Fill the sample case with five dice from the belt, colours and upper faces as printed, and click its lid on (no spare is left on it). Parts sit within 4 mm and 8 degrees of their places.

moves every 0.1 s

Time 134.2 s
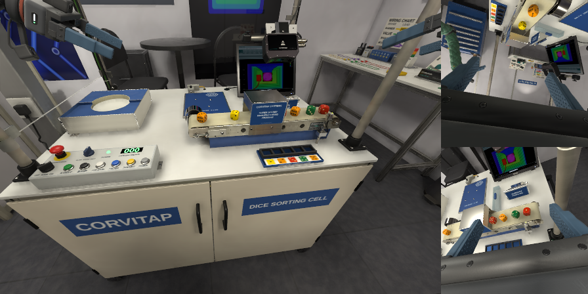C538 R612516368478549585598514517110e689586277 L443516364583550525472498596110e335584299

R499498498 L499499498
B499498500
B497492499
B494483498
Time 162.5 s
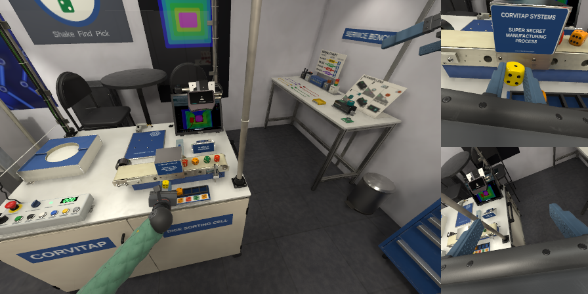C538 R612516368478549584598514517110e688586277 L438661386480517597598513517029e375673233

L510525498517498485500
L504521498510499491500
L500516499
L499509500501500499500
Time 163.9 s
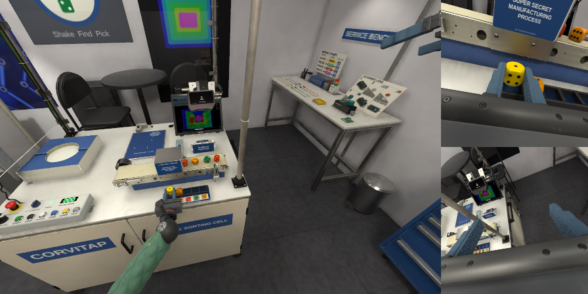C538 R612516368478549584598514517110e688586277 L440672386481507598598500520029e390681223

L499504501
L499504500
L500504500
L501504499
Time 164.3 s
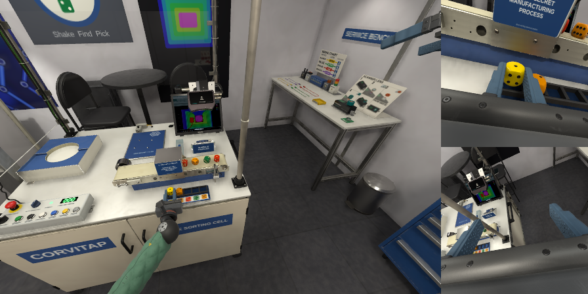C538 R612516368478549584598514517110e688586277 L440674387481507598598500519029e390681223

L501504499
L500505498
L499505499
L499504499
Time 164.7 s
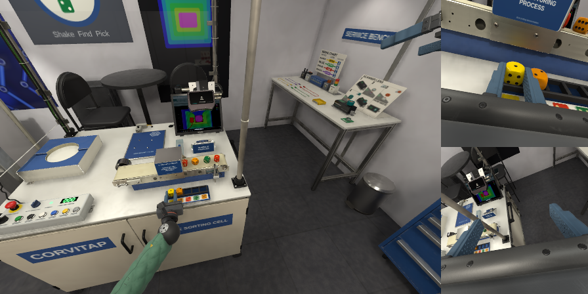C538 R612516368478549584598514517110e688586277 L440677387481507598598500519029e391682222

L499502499
hold
hold
L499500499500500500514
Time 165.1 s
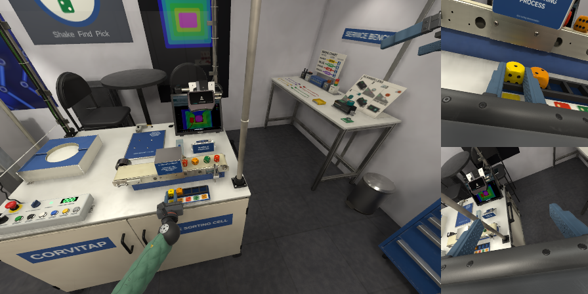C538 R611516368478549584598514517110e688586277 L440677387481507598598500519029e392682222

L499500499500500500508
hold
hold
hold
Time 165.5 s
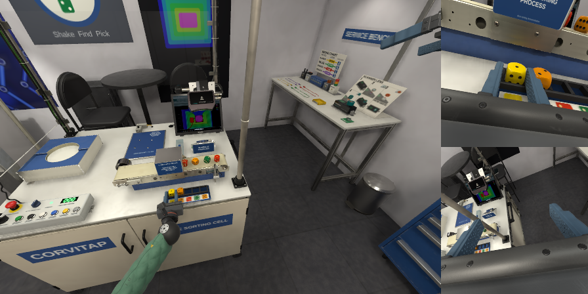C538 R612516369478549584598514517110e688586277 L440677387481506598598500519037e392682222

L500500498499500500500
L499499497
L500495493
L501490487
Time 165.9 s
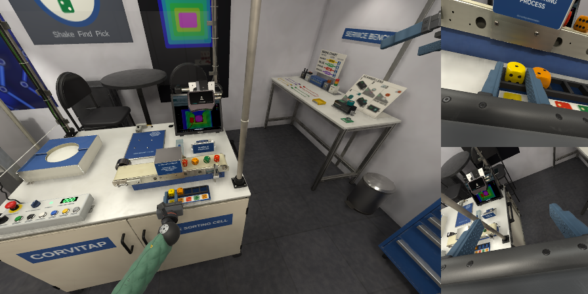C538 R611516368478549584598514517110e688586277 L440677386481507598598500520037e392682221

L503483480e493497492
L504479476499500501500e491496491
L506477477496500504500e488495498
L510476483491501508500
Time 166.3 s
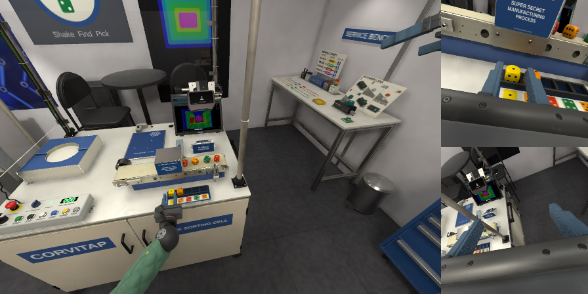C538 R612516368478549584598514517110e688586277 L442669378480509598598503519037e387680217

L516472494484503514500
L522469504477505518500
L526470513475507520500e490488576
L528472519475509520500e498486584
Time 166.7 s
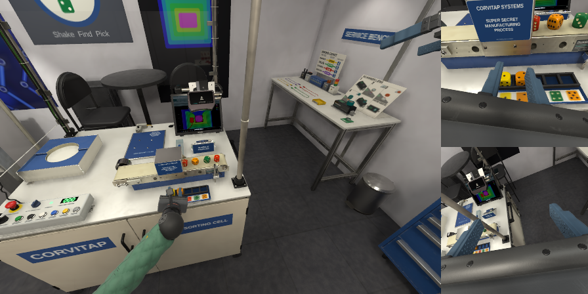C538 R612516369478549584598514517110e688586277 L451658378481532593595530508037e381676237

L529471523474511520500
L530471523474513519500
L529473525475514517500
L529474528475515516500
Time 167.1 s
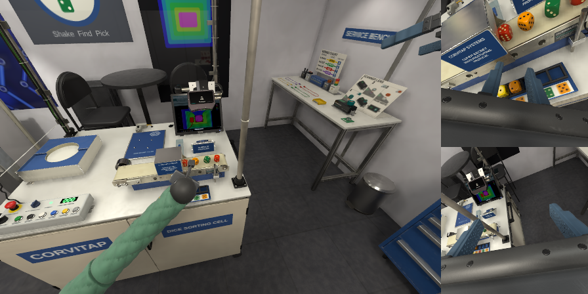C538 R612516368478549584598514517110e688586276 L464646388484559579581554476037e385668272

L529477529476517514500
L531478531476519513500
L530482530476520512500
L531482530476521511500
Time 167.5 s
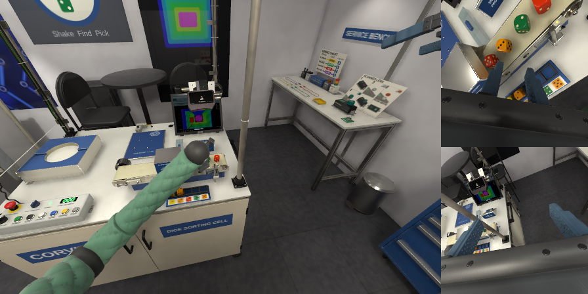C538 R611516368478549584598514517110e688585276 L477638401488581558558553438037e395653302

L530486531477522508500
L531488533477523506500
L530492533477525505500e526450552
L530496532478526504500e516436553
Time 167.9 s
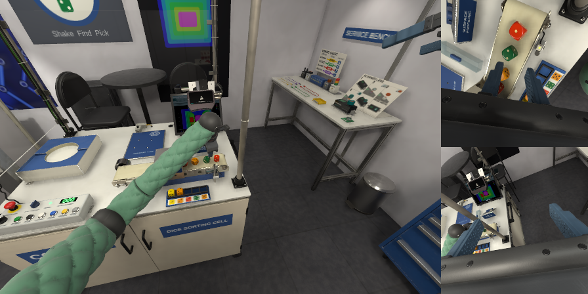C539 R611516367478549584598514517110e688585276 L490634415493595530526531409037e407635324

L525502529479526501500e509432547
L519509523480524499500e510438538
L510515513485517498500e510460524
L505518505491511498500e511483511
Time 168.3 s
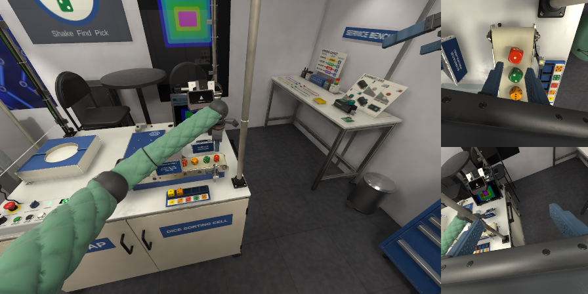C539 R611516367478549584598514517110e688585275 L499638425497600504493503400037e409611339

L501517500
L499510498499502499500
L498505498
hold
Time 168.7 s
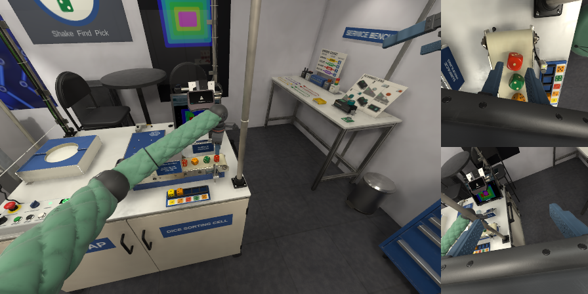C539 R611516367478549584598514517110e688586276 L499644425498600500488500401037e410612339

hold
hold
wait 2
L499498498
L499497498
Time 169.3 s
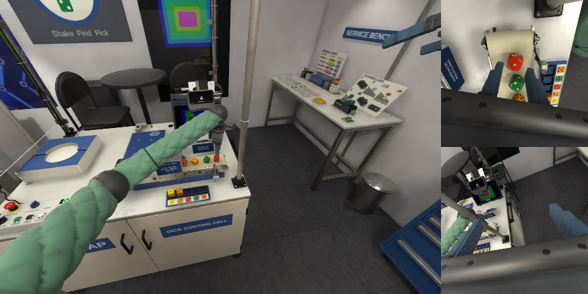C539 R611516367478549584598514517110e688586276 L499644425498600500488500401037e410612339

hold
L499498498
hold
L499499498500500500505
L499503499
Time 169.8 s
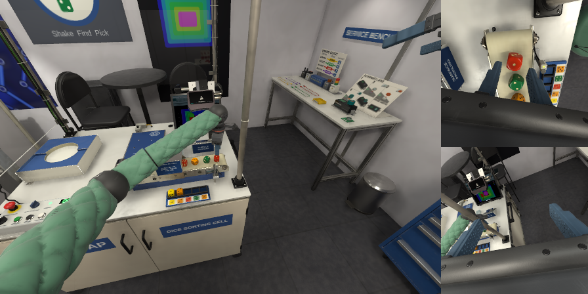C539 R611516367478549584598514517110e688586276 L499644425498600500488500401042e409612339

L499511498
L499517497
L499519497
L499517498501500500500
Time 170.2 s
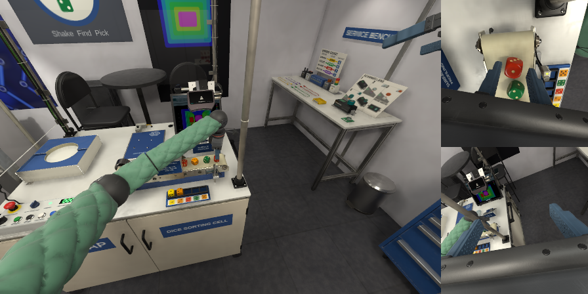C539 R611516367478549584598514517110e688586276 L499652425498600500488500401042e410615337

L499515498
L499511498
L500506499
hold
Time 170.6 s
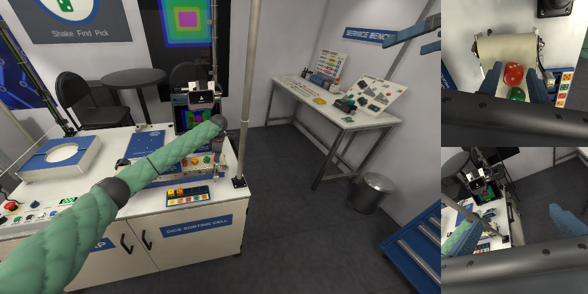C539 R611516367478549584598514517110e688586276 L499656425498600501488500401042e410617336

hold
L499498499500500500460
L499498499500500500460
L499498499500500500460
L499498498500500500460
